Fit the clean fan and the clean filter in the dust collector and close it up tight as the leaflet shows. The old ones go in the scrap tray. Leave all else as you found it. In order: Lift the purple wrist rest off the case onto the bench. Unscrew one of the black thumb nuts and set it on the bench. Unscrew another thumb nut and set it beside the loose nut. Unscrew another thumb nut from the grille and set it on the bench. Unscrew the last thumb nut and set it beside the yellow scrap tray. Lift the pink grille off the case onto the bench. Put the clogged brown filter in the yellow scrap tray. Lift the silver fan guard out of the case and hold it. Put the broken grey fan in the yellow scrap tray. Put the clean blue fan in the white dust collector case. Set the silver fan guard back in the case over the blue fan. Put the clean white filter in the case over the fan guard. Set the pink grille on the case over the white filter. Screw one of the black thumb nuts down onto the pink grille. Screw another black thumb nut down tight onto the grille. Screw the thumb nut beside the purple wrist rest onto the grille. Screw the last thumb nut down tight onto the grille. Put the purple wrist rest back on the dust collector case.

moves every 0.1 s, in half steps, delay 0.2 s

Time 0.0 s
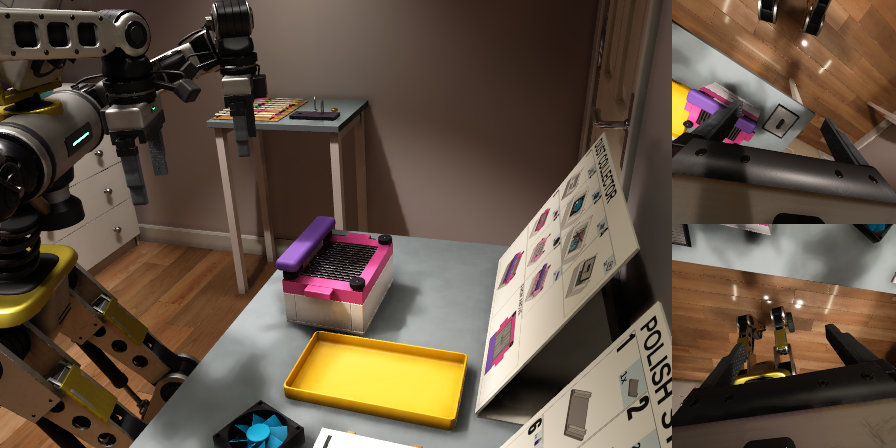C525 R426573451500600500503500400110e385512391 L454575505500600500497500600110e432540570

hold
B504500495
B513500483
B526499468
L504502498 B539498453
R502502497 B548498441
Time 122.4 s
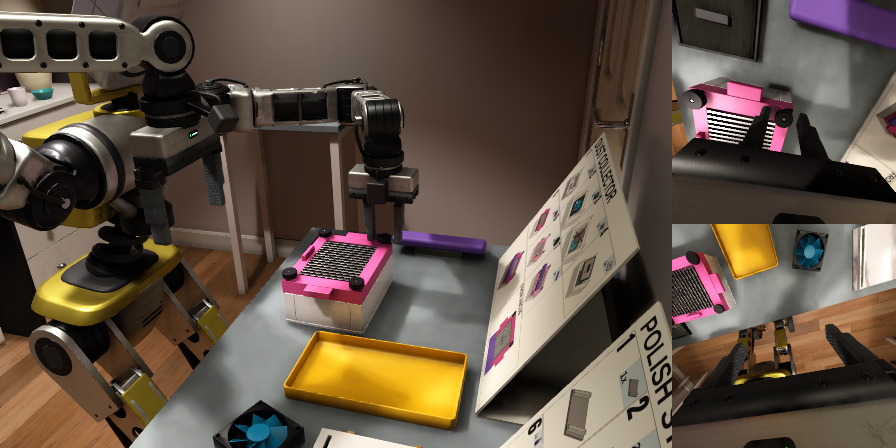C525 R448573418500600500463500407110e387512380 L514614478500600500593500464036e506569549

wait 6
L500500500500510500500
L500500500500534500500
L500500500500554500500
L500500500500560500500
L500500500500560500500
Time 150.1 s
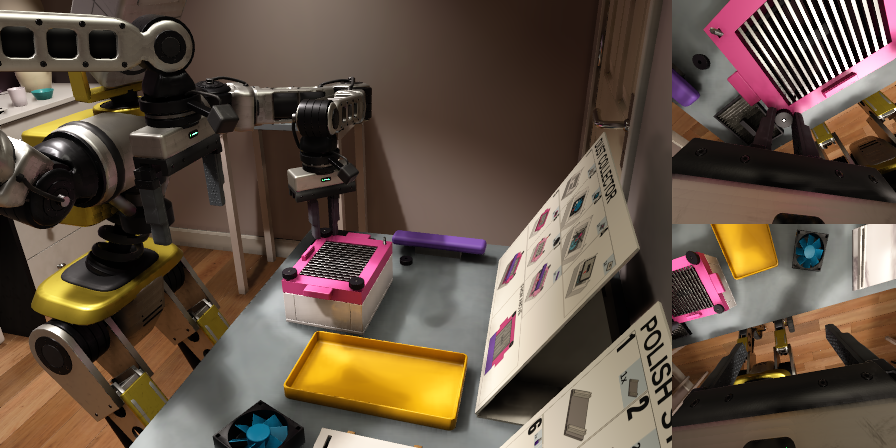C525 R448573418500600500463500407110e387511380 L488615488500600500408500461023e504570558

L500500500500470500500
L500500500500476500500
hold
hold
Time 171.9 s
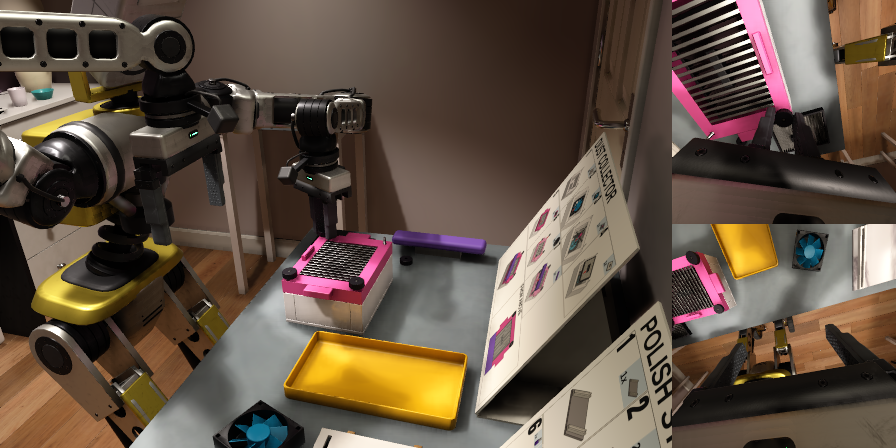C525 R448573418500600500463500407110e387511380 L487614488500600500437500578025e503576557

L500500500500500500496
hold
L500500500500500500496
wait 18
L500500500500490500500
L500500500499460502500
L500500500499434502500
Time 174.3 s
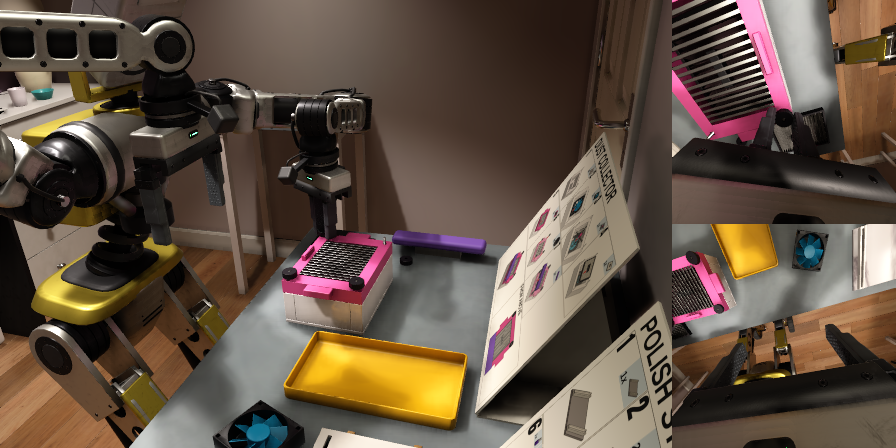C525 R448573418500600500463500407110e387511380 L488614488500600500437500578023e503576557

L500500500500422500500
L500500500500420500500
L500500500500422500500
L500500500500422500500
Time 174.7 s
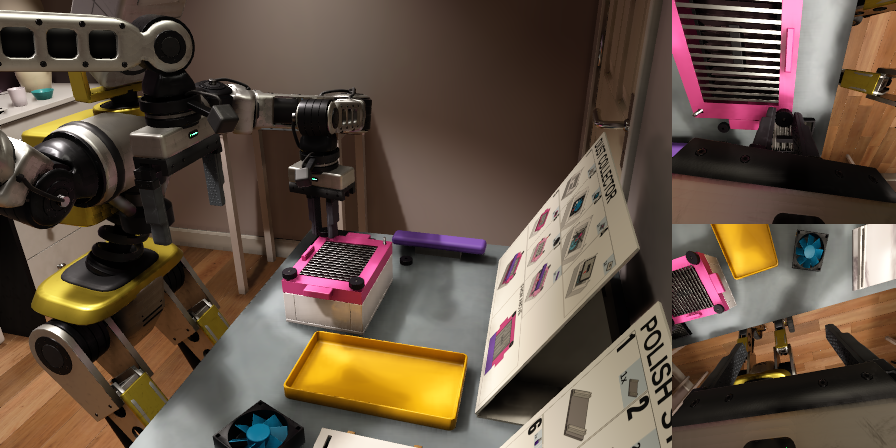C525 R448573418500600500463500407110e387511380 L487614488500600500411500545023e503576557

L500500500500420500500
L500500500500420500500
L500500500500420500500
L500500500500422500500
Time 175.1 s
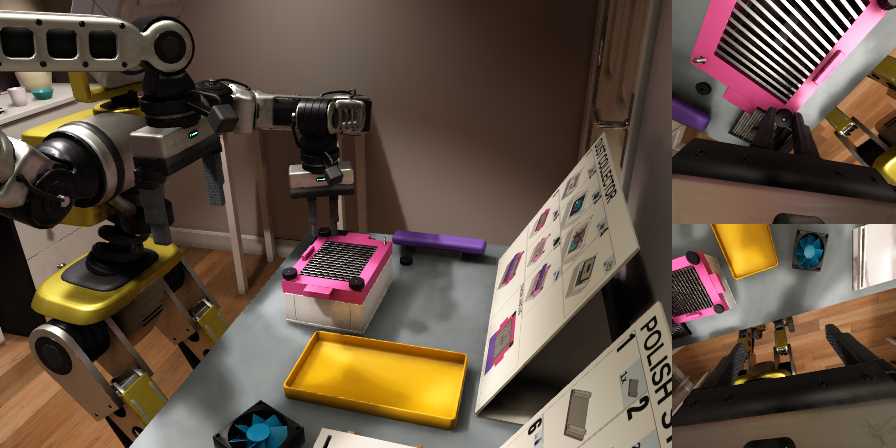C525 R448573418500600500463500407110e387511380 L487614488500600500401500487023e503577557

L500500500500422500500
L500500500500420500500
L500500500500420500500
L500500500500422500500
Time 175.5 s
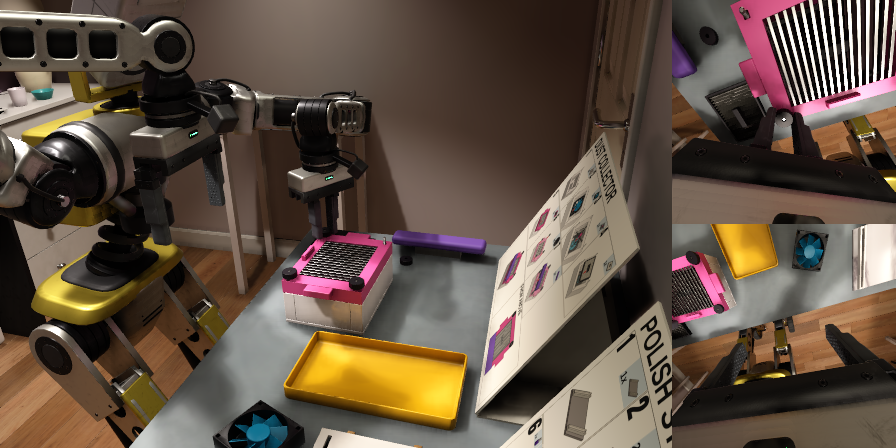C525 R448573418500600500463500407110e387511380 L487614488500600500425500433023e503577556

L500500500500422500500
L500500500500420500500
L500500500500420500500
L500500500500420500500
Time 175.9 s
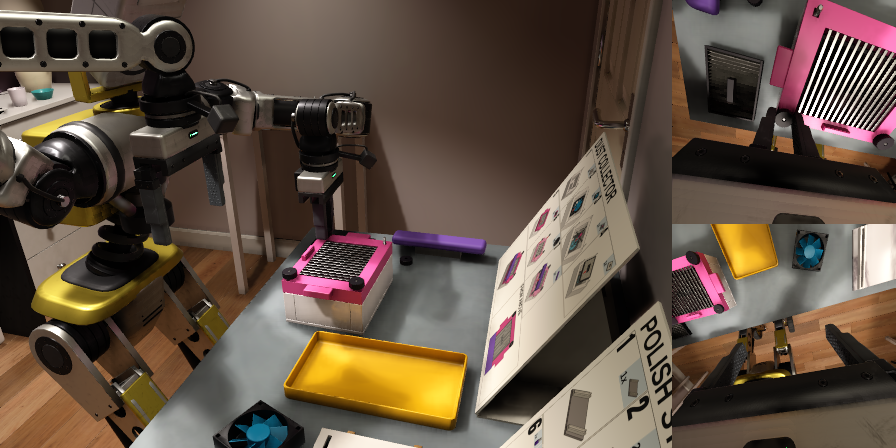C525 R448573418500600500463500407110e387511380 L487614488500600500476500403023e503578556

L500500500500420500500
L500500500500420500500
L500500500500432500500
L500500500500462500500
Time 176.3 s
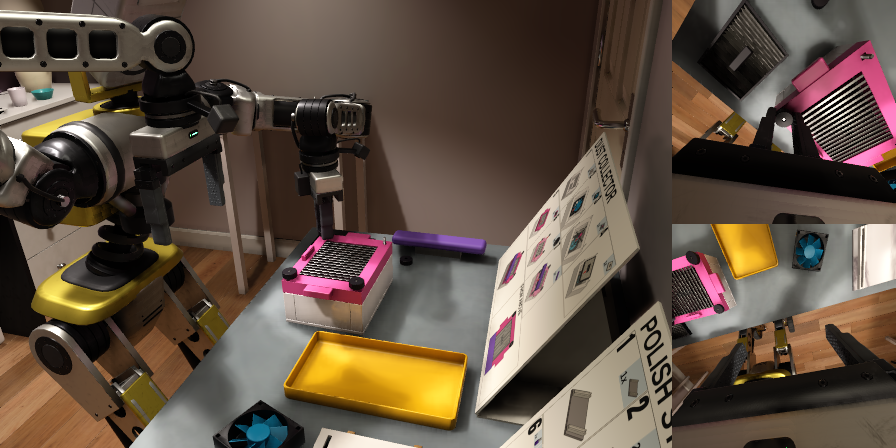C525 R448573418500600500463500407110e387511380 L488614488500600500535500406023e503579556

L500500500500488500500
hold
hold
hold
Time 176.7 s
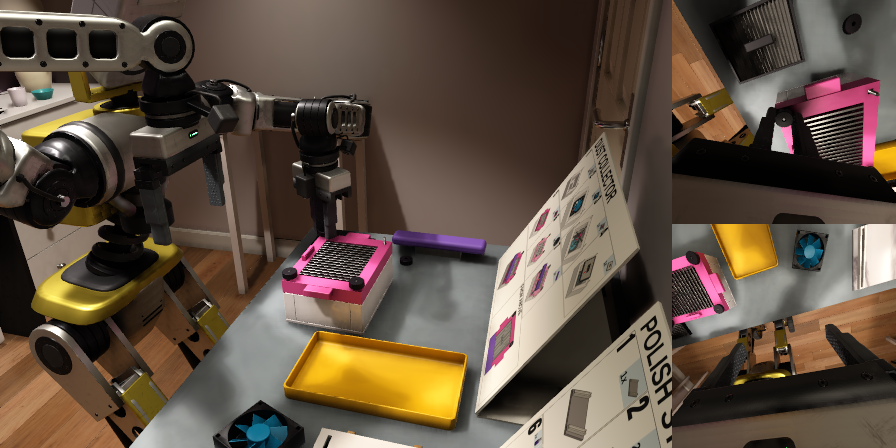C525 R448573418500600500463500407110e387511380 L488614488500600500563500422023e503579556

hold
L500498500e502490501
hold
L500500500
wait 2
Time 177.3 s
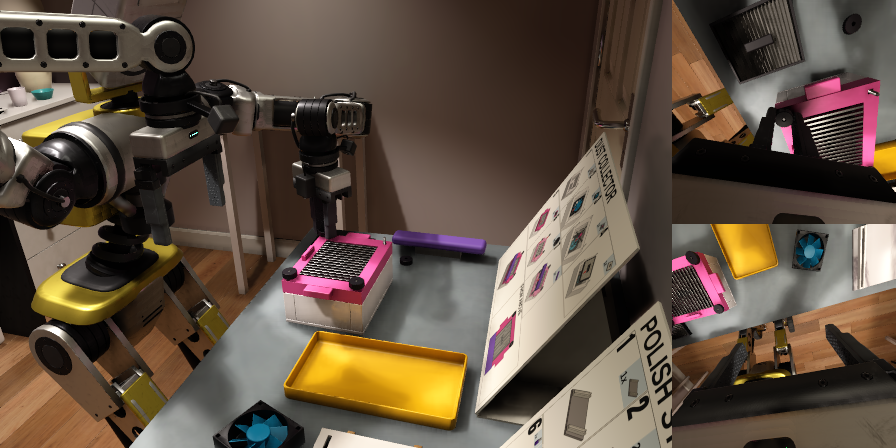C525 R448573418500600500463500407110e387511380 L488614488500600500563500422023e503578556

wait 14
L500500500500500500514
hold
hold
hold
hold
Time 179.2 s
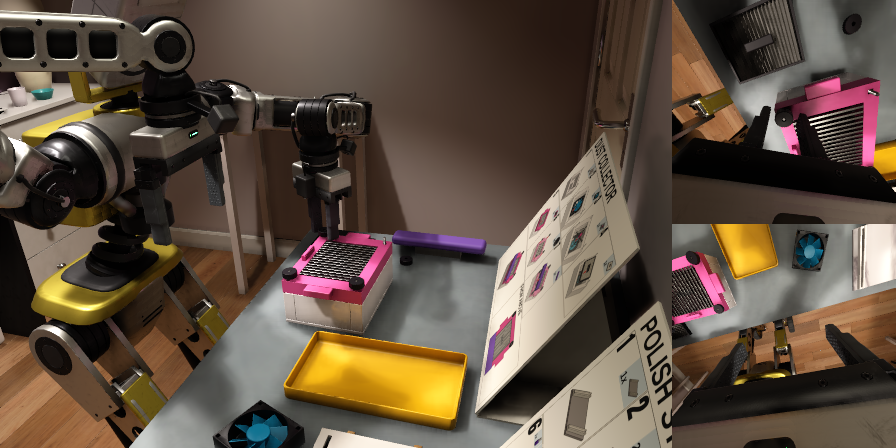C525 R448573418500600500463500407110e387511380 L488614488500600500563500422037e503578556

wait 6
L500500500500512500500
L500500500500536500500
L500500500500554500500
L500500500500560500500
L500500500500562500500
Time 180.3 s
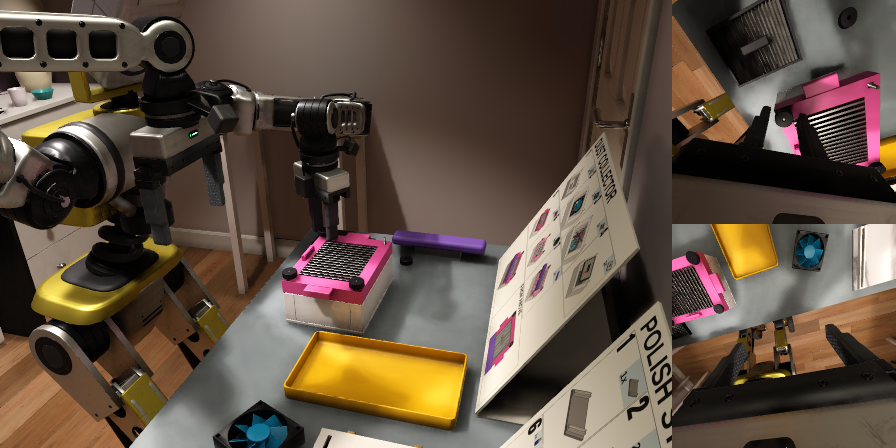C525 R448573418500600500463500407110e387511380 L488614488500600500553500415037e503578556

L500500500500562500500
L500500500500562500500
L500500500500560500500
L500500500500560500500
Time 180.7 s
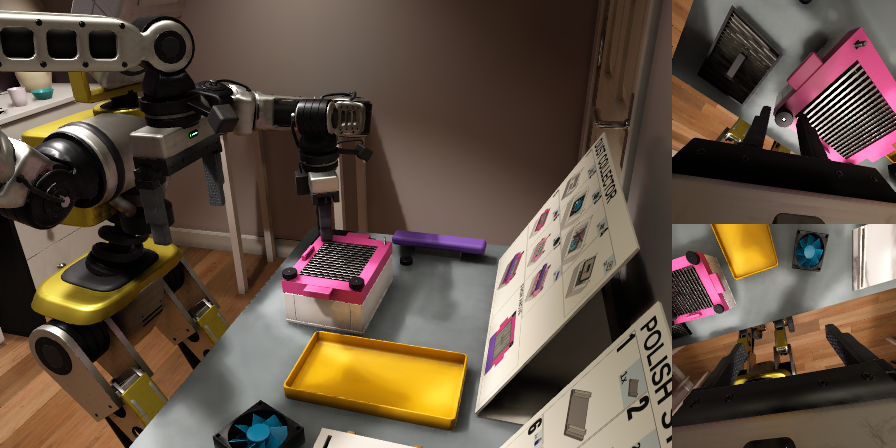C525 R448573418500600500463500407110e387511380 L487614488500600500509500400037e503578556

L500500500500562500500
L500500500500562500500
L502500501500562500500
L502500501500560500500
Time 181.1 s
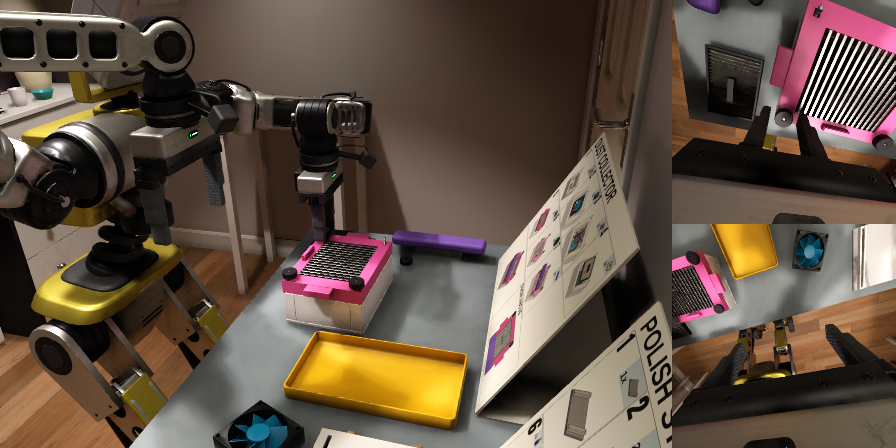C525 R448573418500600500463500407110e387511380 L487614488500600500464500407037e503578556

L500500500500560500500
L498500499500562500500
L498500499500562500500
L500500500500562500500
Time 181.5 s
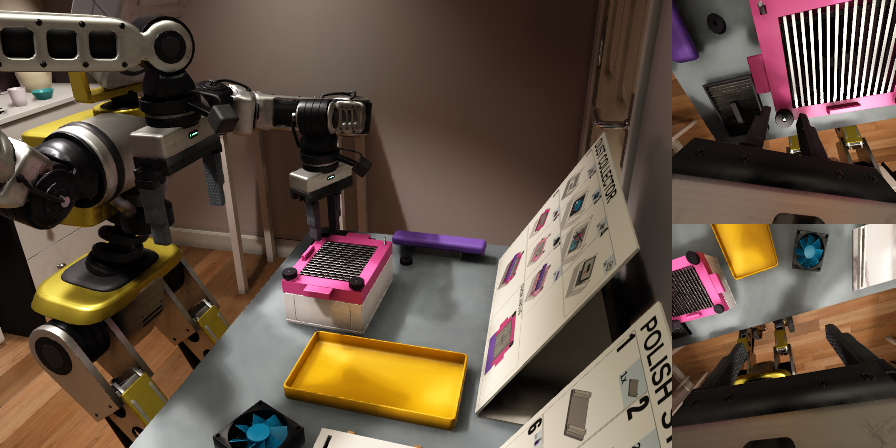C525 R448573418500600500463500407110e387511380 L488614488500600500426500433037e503577556

L500500500500562500500
L500500500500560500500
L500500500500560500500
L500500500500562500500
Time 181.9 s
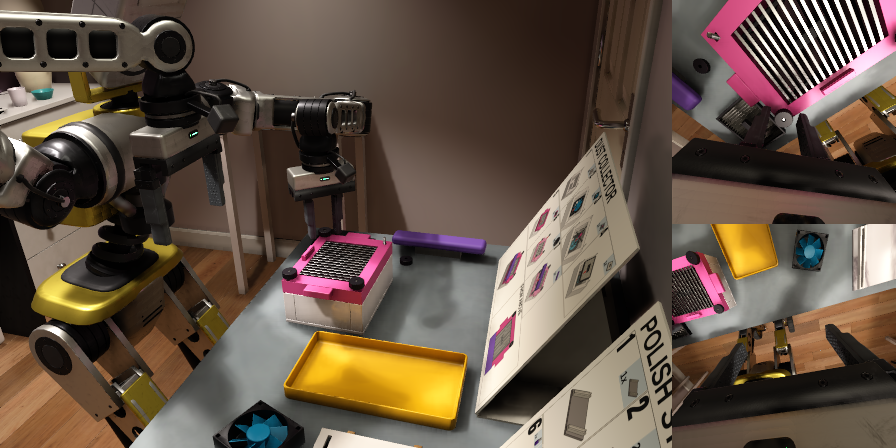C525 R448573418500600500463500407110e387511380 L487614488500600500403500474037e503577556

L502500501500562500500
L502500501500560500500
L500500500500560500500
L500500500500562500500
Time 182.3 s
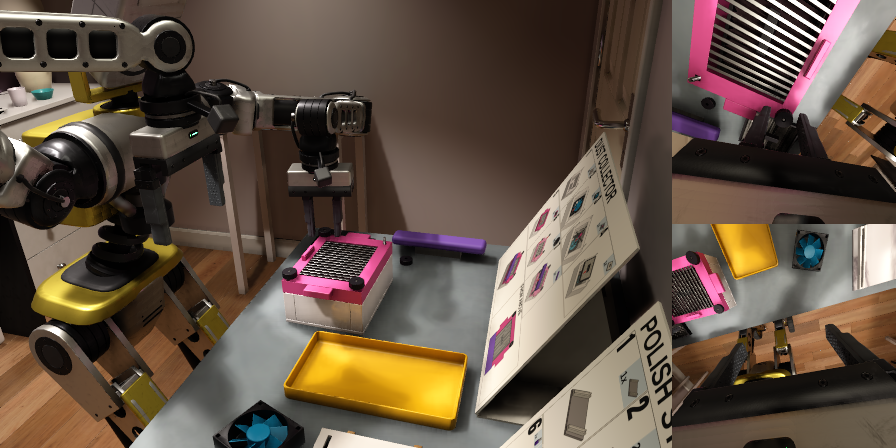C525 R448573418500600500463500407110e387511380 L487614488500600500402500520037e503577556

L500500500500562500500
L500500500500562500500
L500500500500550500500
L500500500500524500500
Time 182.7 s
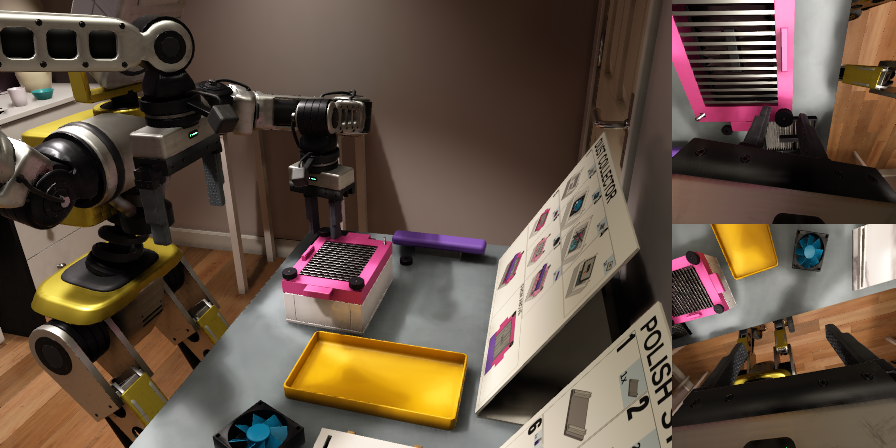C525 R448573418500600500463500407110e387511380 L488614488500600500421500562037e503577556

hold
hold
L500500500500500500500
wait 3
L500500500500500500496
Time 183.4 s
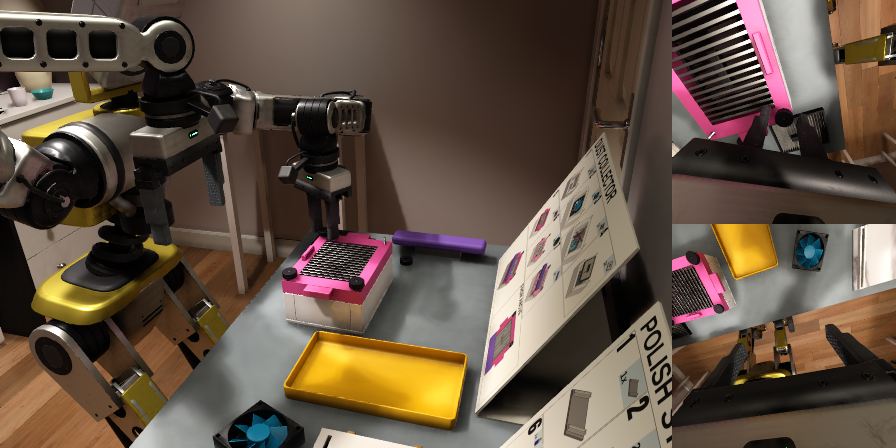C525 R448573418500600500463500407110e387511380 L488614488500600500437500578037e503577557

hold
L500500500500500500496
hold
L500500500500500500496
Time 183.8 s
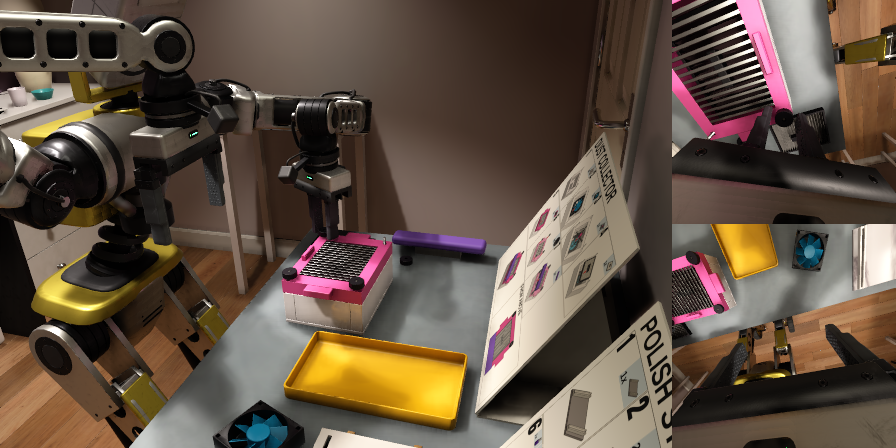C525 R448573418500600500463500407110e387511380 L488614488500600500437500578033e503577557

hold
L500500500500500500496
hold
L500500500500500500496
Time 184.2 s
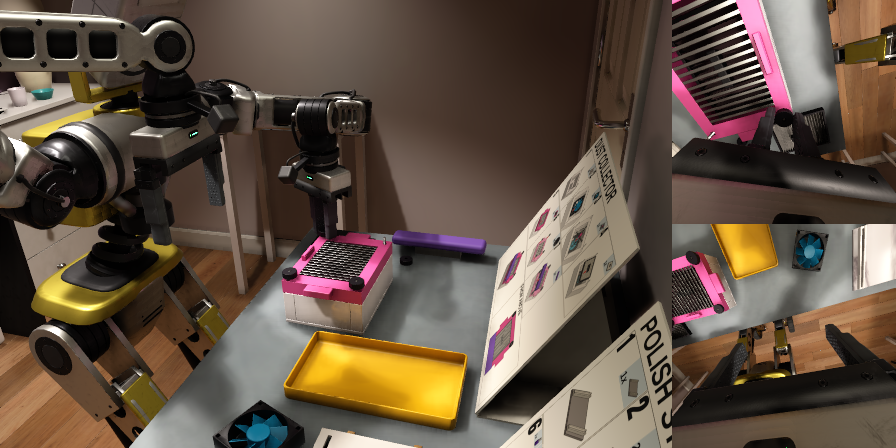C525 R448573418500600500463500407110e387511380 L488614488500600500437500578023e503577557

hold
L500500500500500500496
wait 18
L500500500500484500500
L500500500500454500500
L500500500500430500500
L500500500500422500500
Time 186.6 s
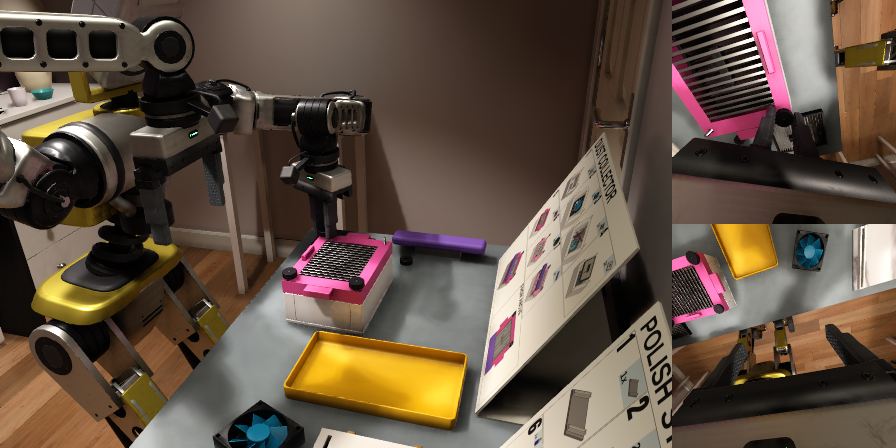C525 R448573418500600500463500407110e387511380 L488614488500600500430500572023e503577557

L500500500500420500500
L500500500500420500500
L500500500500422500500
L500500500500422500500
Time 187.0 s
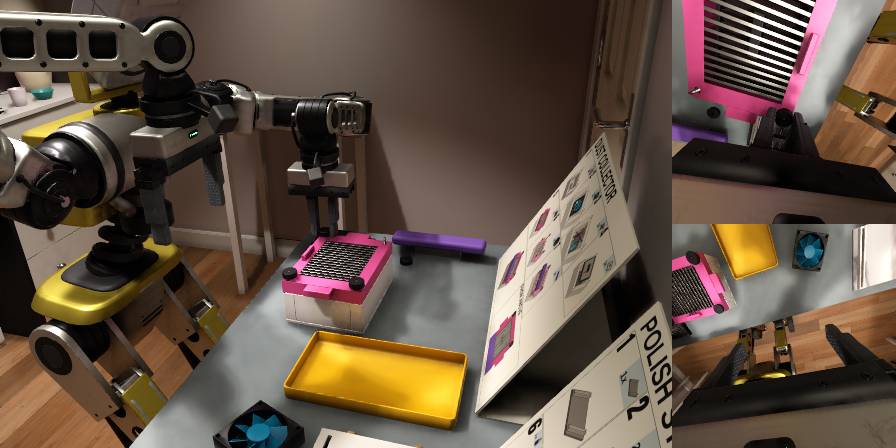C525 R448573418500600500463500407110e387511380 L487614488500600500402500521023e503578556

L500500500500420500500
L500500500500420500500
L500500500498420499500
L500500500498420499500
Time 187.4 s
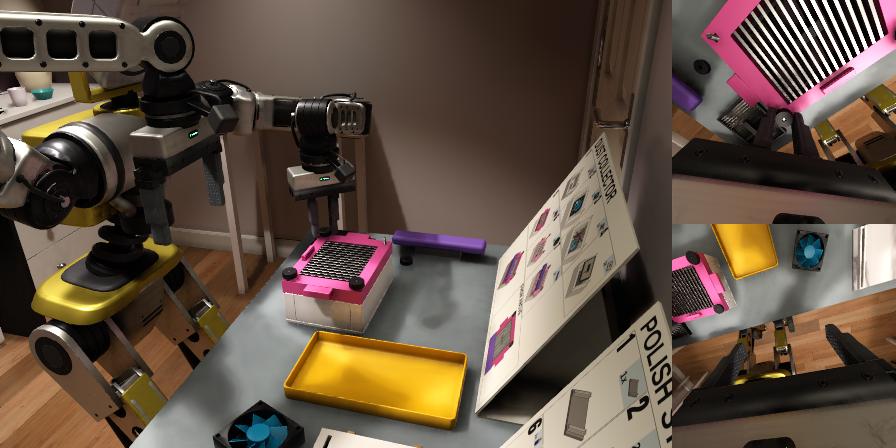C525 R448573418500600500463500407110e387511380 L487614488500600500407500462023e503578556

L500500500500422500500
L500500500500422500500
L500500500500420500500
L500500500500420500500
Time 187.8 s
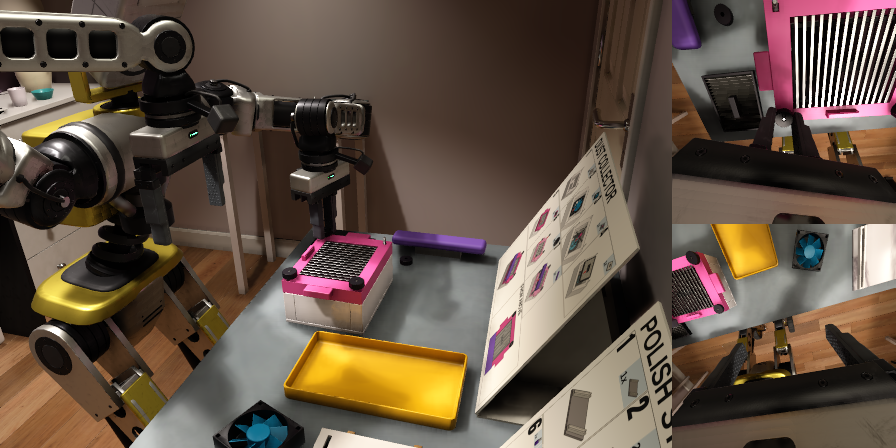C525 R448573418500600500463500407110e387511380 L487614488501600500444500417023e503579556

L500500500499420502500
L500500500499422502500
L500500500500422500500
L500500500500420500500
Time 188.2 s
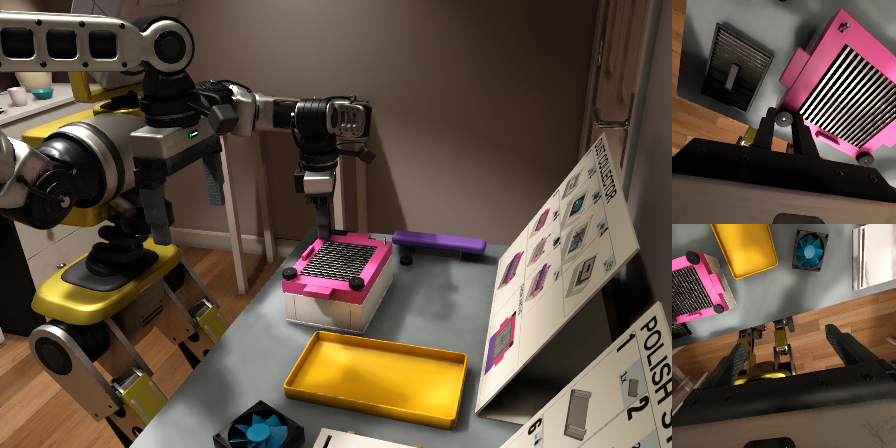C525 R448573418500600500463500407110e387511380 L487614488500600500501500400023e503580556

L500500500500420500500
L500500500500436500500
L500500500500468500500
hold
